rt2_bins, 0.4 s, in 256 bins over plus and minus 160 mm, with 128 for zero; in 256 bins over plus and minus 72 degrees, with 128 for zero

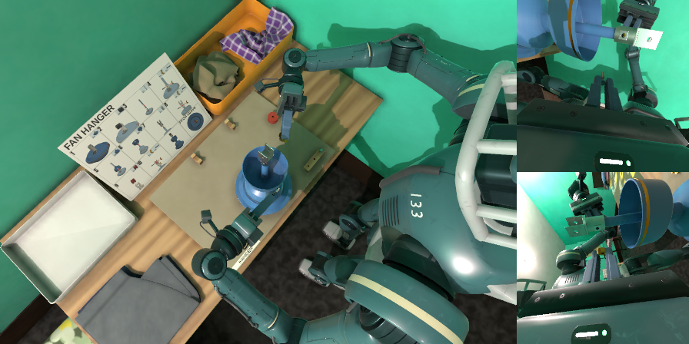R 413 -14 326, -46 88 -12, 15 -6 -99, 12. L 350 150 317, -9 -95 -29, -12 -28 95, 9. Base. Camera 280 296 1059, 17 -25 -95, -82 -58 0

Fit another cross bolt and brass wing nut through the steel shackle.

0 125 146 129 132 126 128 255 173 133 135 105 137 128 254 128 128 128
